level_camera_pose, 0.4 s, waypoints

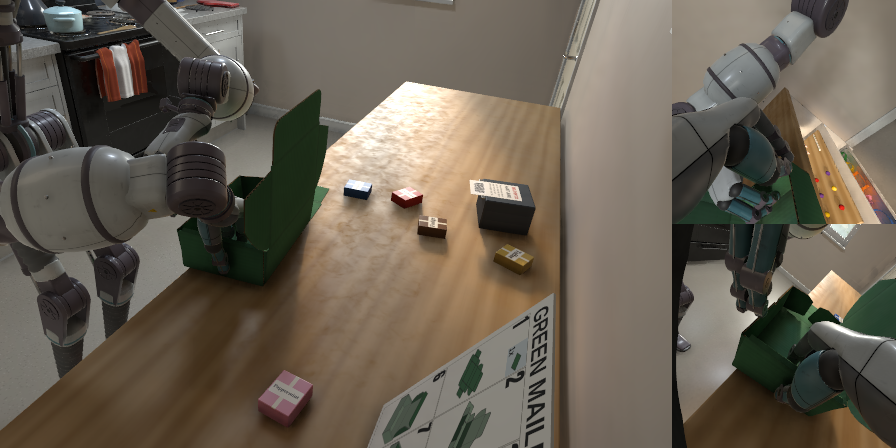R -166 528 712, 0 100 0, 22 0 97, 4, tips 21 47 153, 29 72 153, 6 71 153. L -263 457 778, 16 94 -29, 33 22 92, 0, tips 21 -52 152, 30 -65 155, 6 -62 153. Base. Camera 1416, 4 52 85, 100 -7 0
R458632428500600500522500597004t500500500i500500500m500500500 L434614445516594471533522592000t500500500i500500500m500500500 B500500500

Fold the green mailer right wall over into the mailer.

R458633428500600500522500598000t503518494i500485494m500496499 L431624447517595472534521592001t502490497i500509497m500502499
